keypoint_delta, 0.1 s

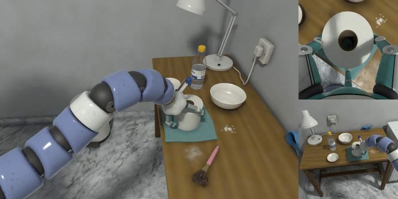R 117 537 553, 46 81 37, 22 30 -93, 105, tips 0 -68 147, 56 32 147, -43 24 147. Camera 1320, -2 64 76, 100 3 0

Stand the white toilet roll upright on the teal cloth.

R500500500492489533508511466t500484498i515508500m475514500
